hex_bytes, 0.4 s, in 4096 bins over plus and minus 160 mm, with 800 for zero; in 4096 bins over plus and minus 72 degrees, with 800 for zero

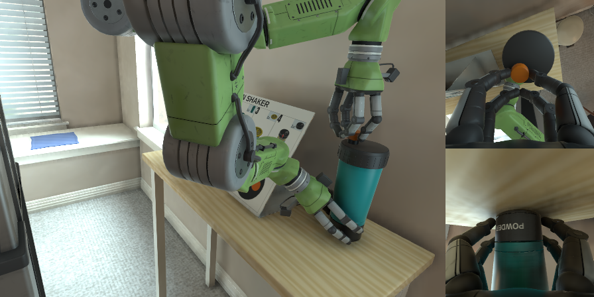R 313 391 585, 79 61 -6, 8 0 100, 74, tips 18 -48 147, 18 42 146, -18 42 147, -18 -44 147. L 279 170 590, 1 100 0, 24 0 -97, 24, tips 18 20 146, 18 -21 146, -18 -6 142, -18 6 142. Base. Camera 420, 2 35 94, 100 -5 0

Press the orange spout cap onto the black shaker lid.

8007FF7FB8008008006E68008008008008008008008008008008008007E17F480B8017F7800EC78008008007F37F280D800800800800800800800800800
